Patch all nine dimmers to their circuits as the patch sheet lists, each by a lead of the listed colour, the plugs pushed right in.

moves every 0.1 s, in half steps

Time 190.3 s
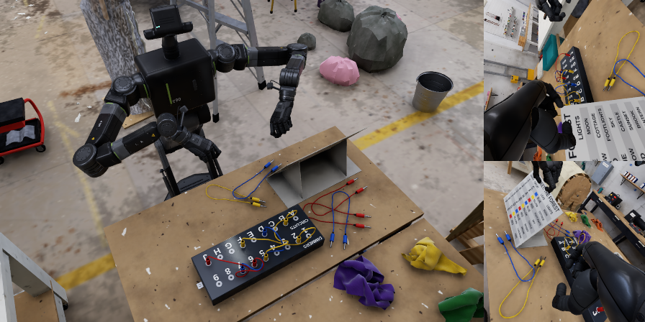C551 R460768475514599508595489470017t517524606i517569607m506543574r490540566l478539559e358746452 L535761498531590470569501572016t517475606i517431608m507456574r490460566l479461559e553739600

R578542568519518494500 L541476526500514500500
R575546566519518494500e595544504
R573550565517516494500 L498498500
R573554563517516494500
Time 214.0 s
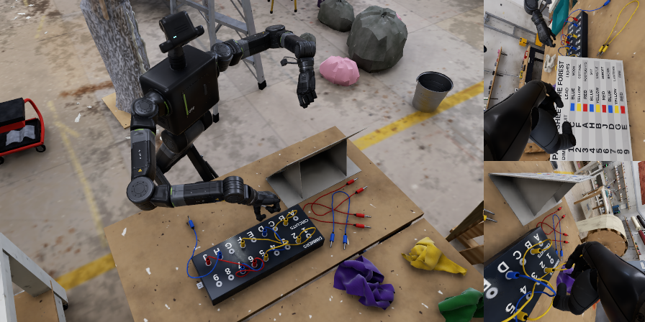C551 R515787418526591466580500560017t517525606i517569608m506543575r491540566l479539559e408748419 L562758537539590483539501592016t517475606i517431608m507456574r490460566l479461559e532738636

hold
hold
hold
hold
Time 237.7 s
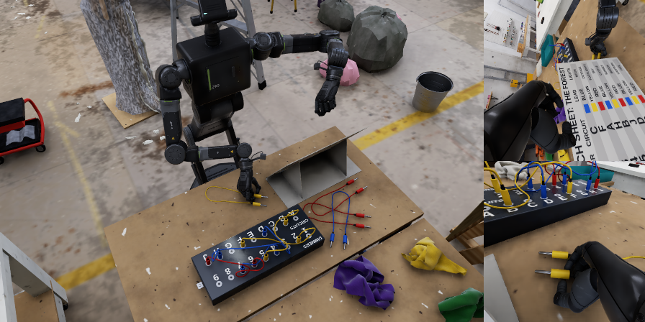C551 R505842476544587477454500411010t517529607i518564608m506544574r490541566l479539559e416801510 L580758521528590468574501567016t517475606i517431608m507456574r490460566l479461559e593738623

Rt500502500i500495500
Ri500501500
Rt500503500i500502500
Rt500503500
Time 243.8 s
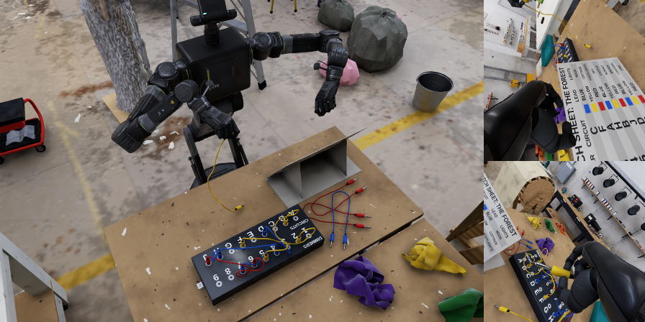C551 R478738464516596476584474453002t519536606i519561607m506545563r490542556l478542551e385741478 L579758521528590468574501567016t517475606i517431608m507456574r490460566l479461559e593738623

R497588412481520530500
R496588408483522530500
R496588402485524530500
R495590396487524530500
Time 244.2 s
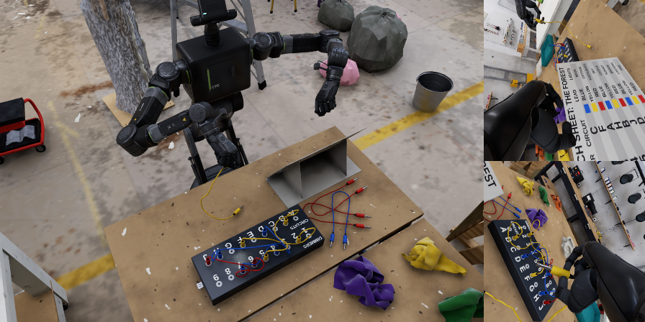C551 R477756445491593464581486443001t519536606i519561607m506545563r490542556l478542551e390746477 L579758521528590468574501567016t517475606i517431608m507456574r490460566l479461559e593738623

R495588394489522527500e537516492
R495590394489522525500e543514491
R495588398486518524500
R495590400484516524500
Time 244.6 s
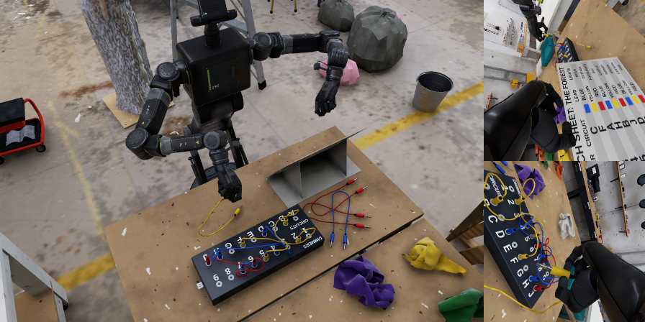C551 R476774424469586461574496432001t519536606i519561607m506545563r490542556l478542551e398750476 L580758521528590468574501567016t517475606i517431608m507456574r490460566l479461559e593738623

R496596402484514524500
R496598406482510524500
R497604418480506524500
R497604434478502522500
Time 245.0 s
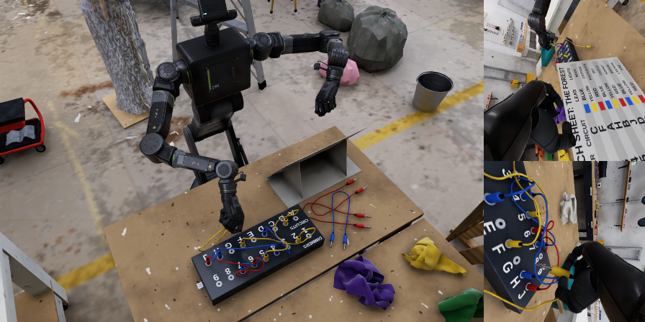C551 R474794404451575455569501427001t519536606i519561607m506545563r490542556l478542551e409756476 L580758521528590468574501567016t517475606i517431608m507456574r490460566l479461559e593738623

R500596458485500514500i502485491r499501500
R497580476e529528511
R499548490496500498500e515514506
hold
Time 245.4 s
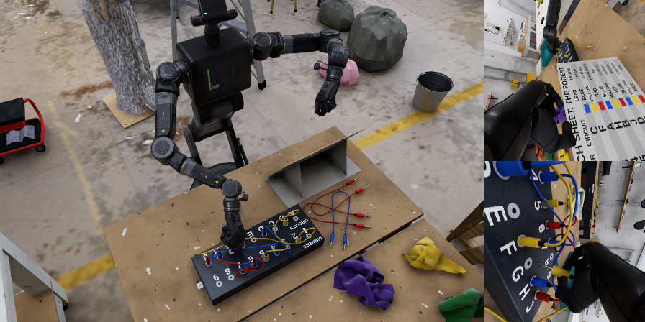C551 R474810398446568450568501427001t519536606i518561607m506545563r489543556l478542551e416762478 L580758521528590468574501567016t517475606i517431608m507456574r490460566l479461559e593738623

R498500500
hold
R498498500
R498500500498500502500
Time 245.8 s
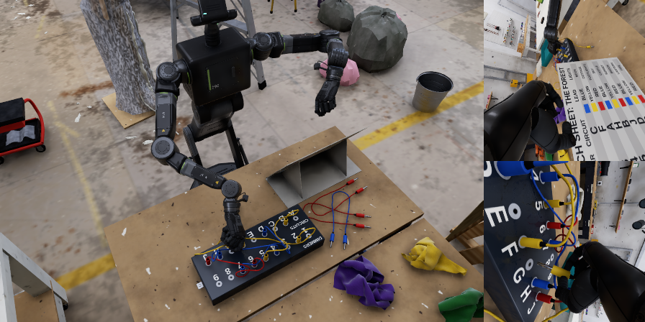C551 R474811398447568450568500427001t519536606i518561607m506545563r489543556l478542551e416762478 L580758521528590468574501567016t517475606i517431608m507456574r490460566l479461559e593738623

R496504500493500509500
R494506503489500513500
R494508503488500515500
R496508502489500513500
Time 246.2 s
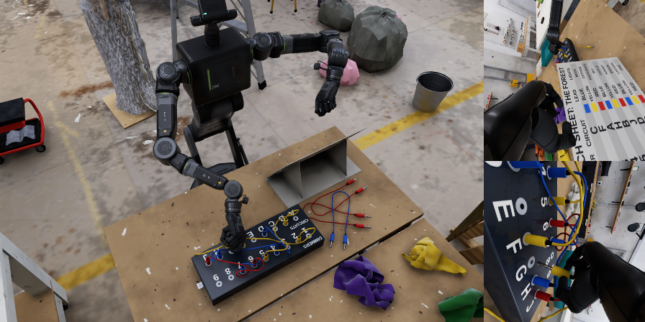C551 R473812398442560446568501427001t519536606i518561607m506545563r489543556l478542551e417763478 L580758521528590468574501567016t517475606i517431608m507456574r490460566l479461559e593738623

R498510500
R498510500
R496510500
R498510502
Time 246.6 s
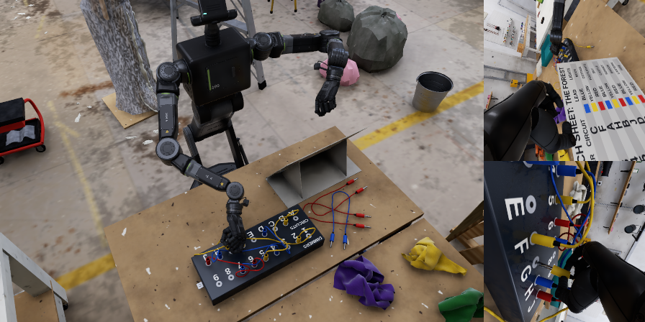C551 R473814398440557444568501427001t519536606i518561607m506545563r489543556l478542551e419765479 L580758521528590468574501567016t517475606i517431608m507456574r490460566l479461559e593738623

R498508502
R503504506
R505502508
R507500507
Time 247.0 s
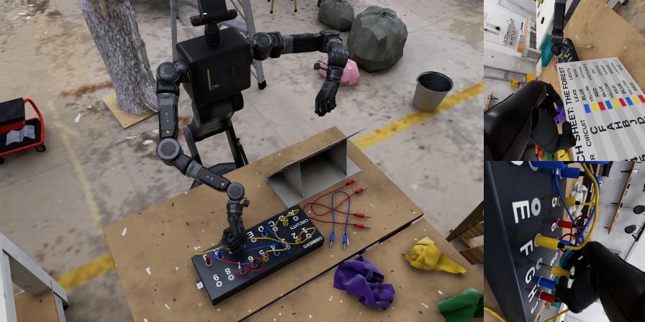C551 R474815398440557444568501427001t519536606i518561607m506545563r489543556l478542551e420765480 L580758521528590468574501567016t517475606i517431608m507456574r490460566l479461559e593738623

hold
hold
R498498502
hold
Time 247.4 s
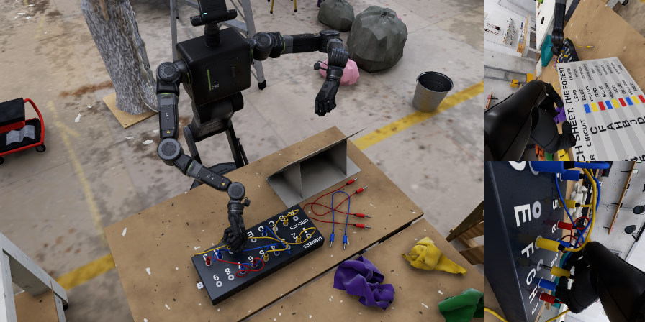C551 R475816399440557444568501427002t519536606i518561607m506545563r489543556l478542551e420766480 L580758521528590468574501567016t517475606i517431608m507456574r490460566l479461559e593738623

R498500504
R503506508505500493500
R507516513511500487500
R505528512512500483500
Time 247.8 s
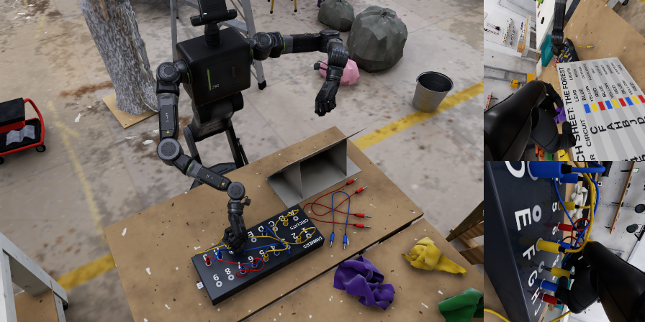C551 R476817400442561446568500427002t518536606i518561607m506545563r489543556l478542551e420766480 L580758521528590468574501567016t517475606i517431608m507456574r490460566l479461559e593738623

R501538506512500485500
R496540502509500491500
R494542503
R494538503
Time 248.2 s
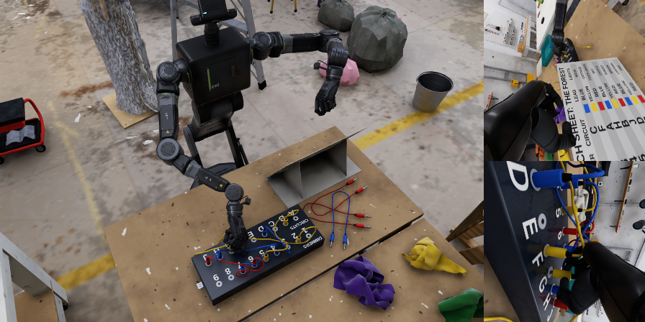C551 R477821401447568449568499427002t516535605i518561607m506545563r489543556l478542551e419768481 L579758522528590468574501567016t517475606i517431608m507456574r490460566l479461559e593738623

hold
hold
hold
hold
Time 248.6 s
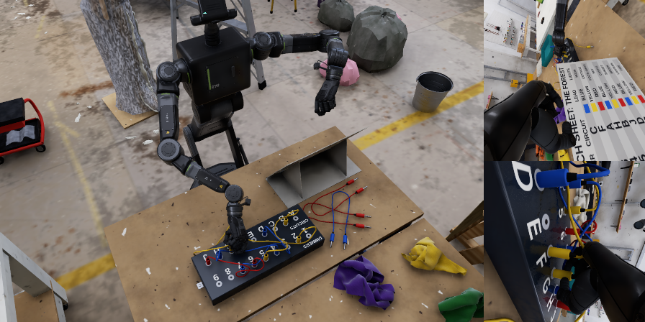C551 R477822401448569450568499427002t516535605i518561607m506545563r489543556l478542551e420768481 L579758522528590468574501567016t517475606i517431608m507456574r490460566l479461559e593738623

hold
hold
hold
hold
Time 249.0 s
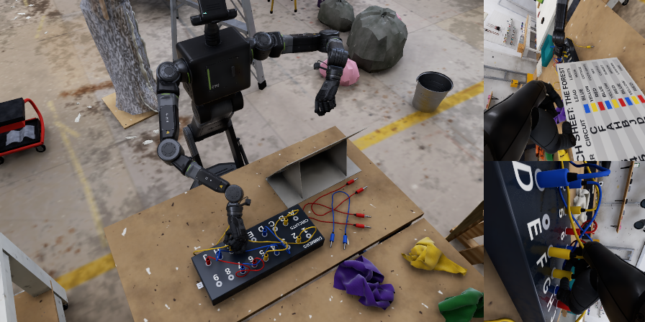C551 R477823401448569450568499427002t516535605i518561607m506545563r489543556l478542551e420768481 L579758522528590468574501567016t517475606i517431608m507456574r490460566l479461559e593738623

R494520501
R494524501
R494528501
R494528501
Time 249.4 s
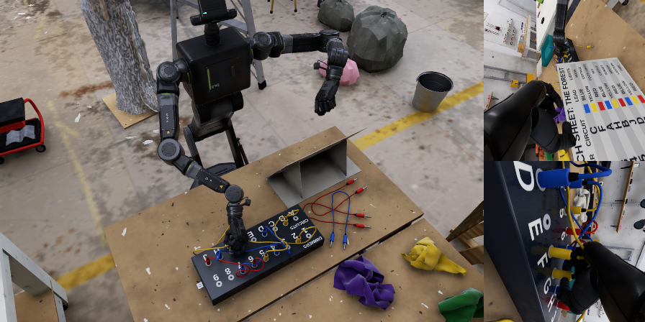C551 R477823401448569450568498427002t516535605i518560607m506545563r489543556l478542551e420768481 L579758522528590468574501567016t517475606i517431608m507456574r490460566l479461559e593738623

hold
hold
hold
hold
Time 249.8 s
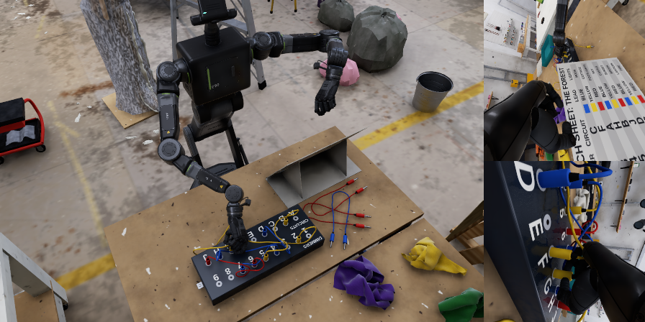C551 R477823401448569450568498427003t515535605i518561607m506545563r489543556l478542551e420768481 L579758522528590468574501567016t517475606i517431608m507456574r490460566l479461559e593738623

hold
hold
R494516501t504516492i503485492
R496506500t504510496i502491495m500500503r500500502l501499502
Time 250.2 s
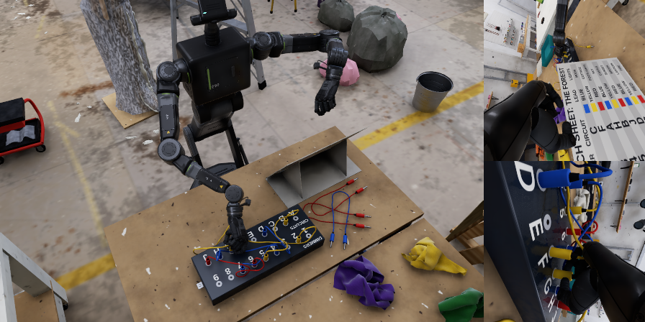C551 R477823401448569450568499427002t515535605i518561607m506545563r489543556l478542551e420768481 L579758522528590468574501567016t517475606i517431608m507456574r490460566l479461559e593738623

R496500498t502498500i500501499m500500506r501498506l501499503
R500494502t501491501i499508501m500499510r500499506l501498507
R509472513t501490501i499509501m500499509r500499505l501498506e501486492
R521448524502500500500t501491501i499509501r500500503
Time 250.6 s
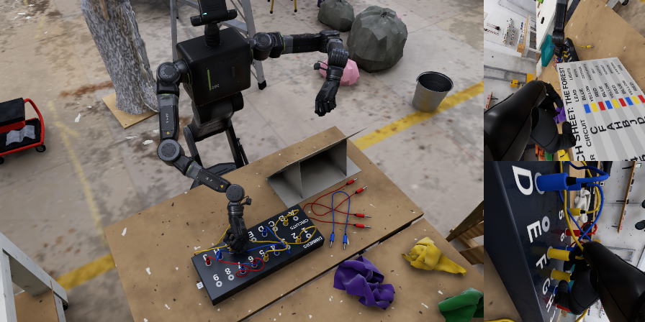C551 R478821402447569450568500427012t517528606i518567608m507543573r490541562l479540557e420767480 L580758521528590468574501567016t517475606i517431608m507456574r490460566l479461559e593738623

R527424527507498491500t501497500i499506500r500500503l500499502
R523412528516496482500t500499500i499501500
R511402525522490478500i500498500r500500502l500500501
R495400525526484477500t499500500r500499501
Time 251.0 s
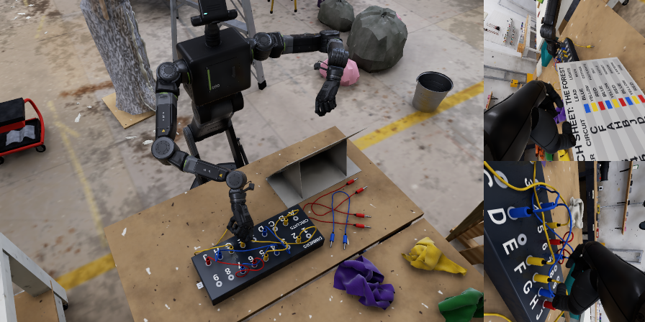C551 R483805408456578455571500430018t517524606i517570608m506543575r490541565l479539559e415761478 L580758521528590468574501567016t517475606i517431608m507456574r490460566l479461559e593738623

R462414524524478479500r500499501e417458491
R432430525522474482500
R412452525519468486500
R408464526513464491500
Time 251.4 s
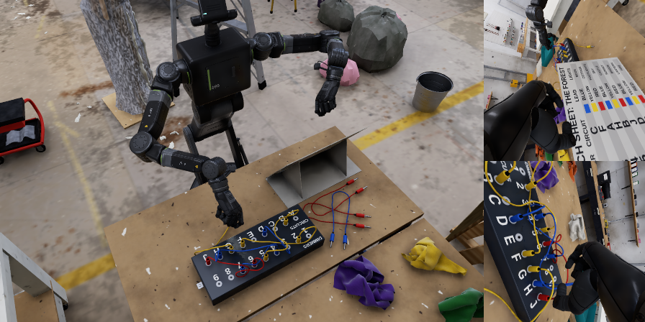C551 R473791413474588461582500443017t517524606i517569608m506543575r490540566l479539560e395754478 L579758521528590468574501567016t517475606i517431608m507456574r490460566l479461559e593738623

R410474524510464495500
R420478519506468497500
R451486511504480498500
R478494504
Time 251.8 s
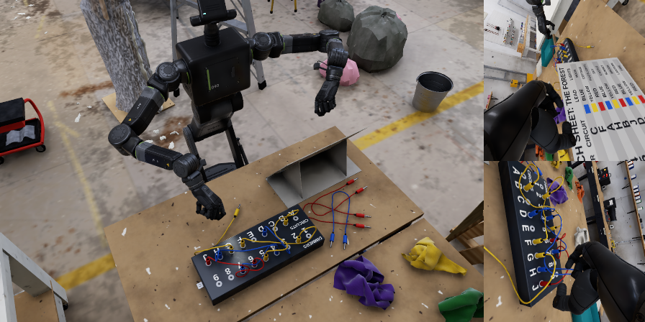C551 R459787416484590460592500462017t517524606i517569608m506543575r490540566l479539560e377750483 L579758521528590468574501567016t517475606i517431608m507456574r490460566l479461559e593738623

hold
hold
hold
hold
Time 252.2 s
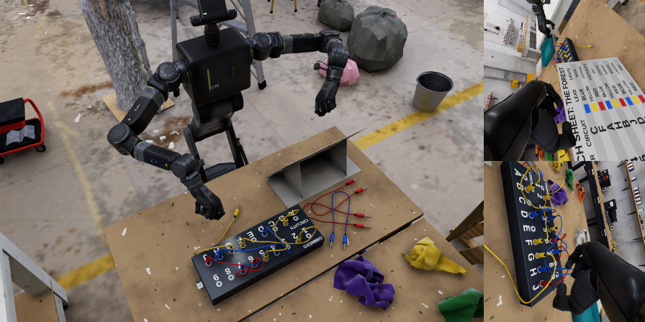C551 R459787416485591461593500462017t517524606i517569608m506543575r490540566l479539560e377750483 L579758521528590468574501567016t517475606i517431608m507456574r490460566l479461559e593738623

hold
R496498502
hold
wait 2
B503501497
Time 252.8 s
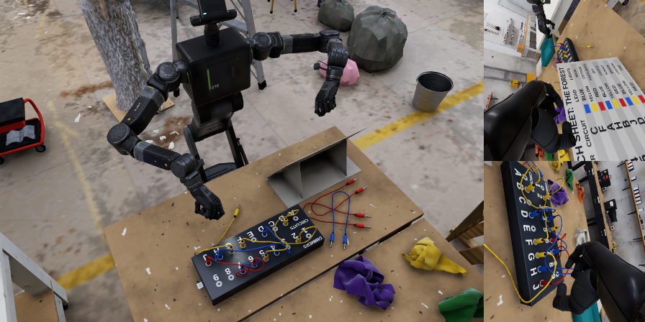C551 R458787417485591461593500462017t517524606i517569608m506543575r490540566l479539560e377750483 L579758521528590468574501567016t517475606i517431608m507456574r490460566l479461559e593738623

B511505487
R500500500 B523511473
B536516459
B546520449
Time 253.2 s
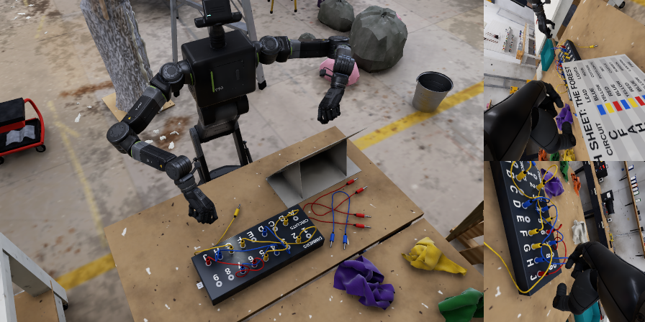C551 R452787411481591462589499454017t517524606i517569608m506543575r490540566l479539560e378750484 L582758504526590465580501560016t517475606i517431608m507456574r490460566l479461559e603738607

B553523441
B557524436
B559524434
B557523436
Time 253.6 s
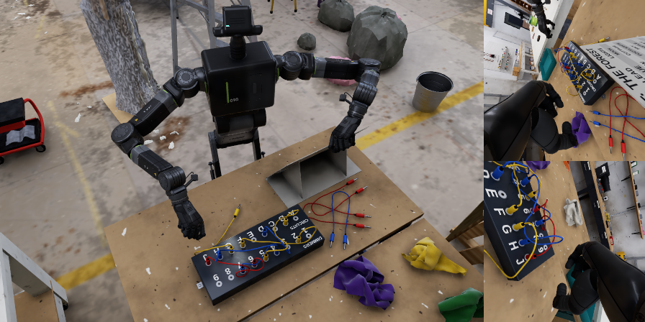C551 R441787397474591467579500438017t517524606i517569608m506543575r490540566l479539560e380750484 L586758465518590461590501544016t517475606i517431608m507456574r490460566l479461559e625738565

B551521442
B542517452
B532514463
B520509477
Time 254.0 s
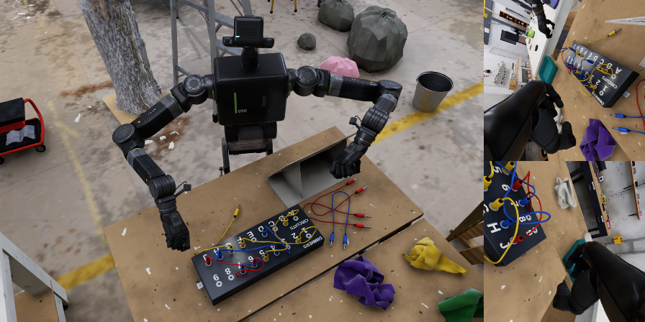C551 R430788389470591471570500429017t517524606i517569608m506543575r490540566l479539560e381750484 L583759437513591460595501532016t517475606i517431608m507456574r490460566l479461559e635738528

B508504490
hold
hold
hold
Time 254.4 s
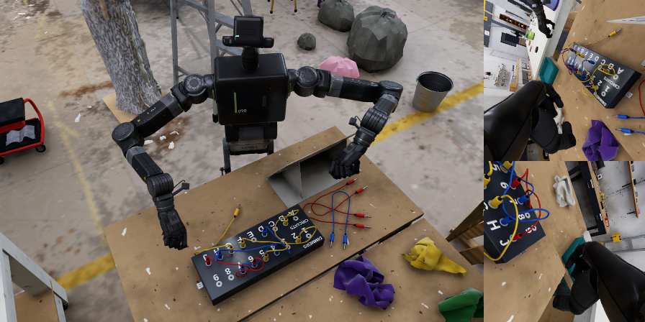C551 R429787391470591470569499428017t517524606i517569608m506543575r490540566l479539560e381750485 L582758437513590459595501531016t517475606i517431608m507456574r490460566l479461559e637738524

hold
hold
hold
hold
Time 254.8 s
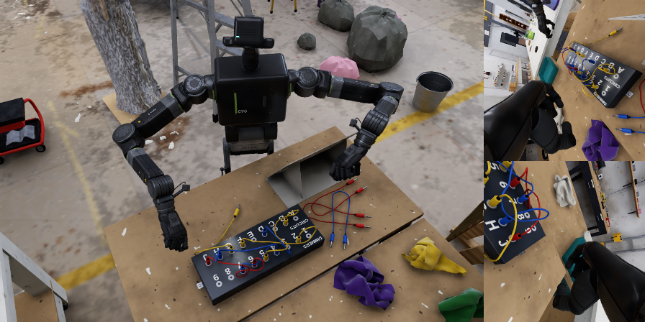C551 R429787390470591471569500428017t517524606i517569608m506543575r490540566l479539560e382750484 L582758436513590459595501531016t517475606i517431608m507456574r490460566l479461559e636738524

hold
R519502526508496495500
R539510548515492490500
R557516566523488486500
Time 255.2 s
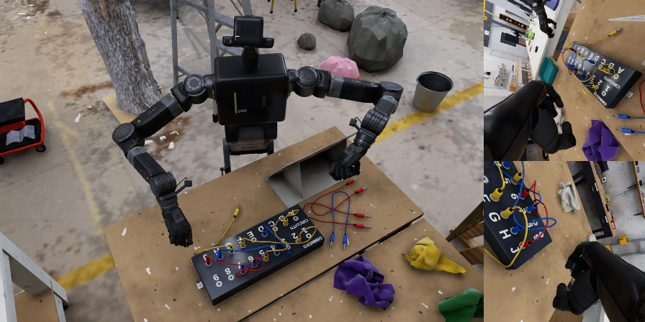C551 R435789396475594476572501431017t517524606i517569608m506543575r490540566l479539560e382750485 L582758436513590459595501531016t517475606i517431608m507456574r490460566l479461559e636738524

R562516576524486483500
R567516579526486483500
R569518581528486483500
R571518581528486481500
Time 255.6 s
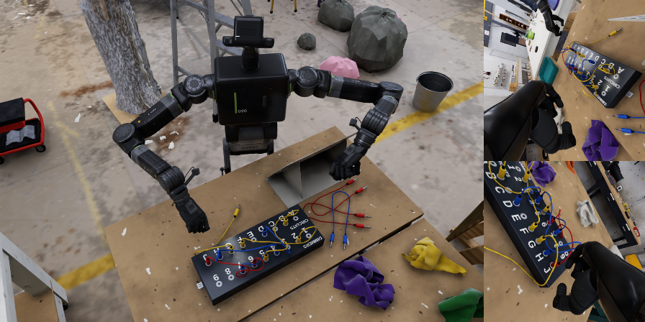C551 R449793413488599492579505439017t517524606i517569608m506543575r490540566l479539560e381752486 L582758436513590459595501531016t517475606i517431608m507456574r490460566l479461559e636738524

R569518581528486481500
R567518579526486481500
R567518579526486483500
R567518581528486483500
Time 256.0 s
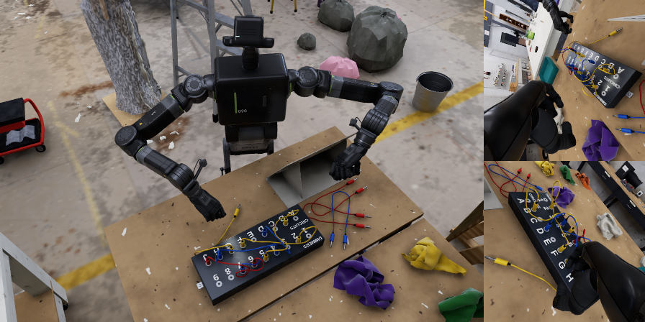C551 R463797429500600510585505448017t517524606i517569608m506543575r490540566l479539560e382755486 L582758436513590459595501531016t517475606i517431608m507456574r490460566l479461559e636738524

R569520581528486483500e512518495
R565530578528486481500
R562544572526486481500
R550564559526486481500
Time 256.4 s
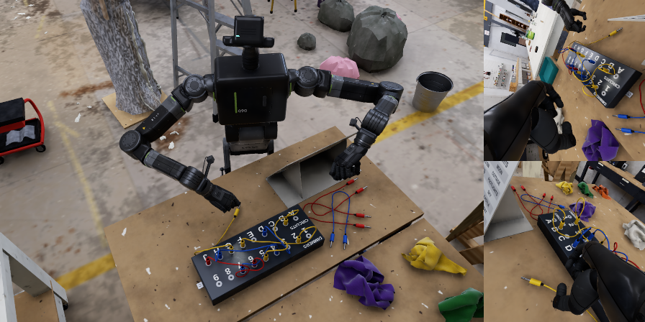C551 R477804445510595529590504457017t517524606i517569608m506543575r490540566l479539560e385760485 L582758436513590459595501531016t517475606i517431608m507456574r490460566l479461559e636738524

R537582544526486483500
R521596526526486483500
R509604513523488486500
R500604504515494490500
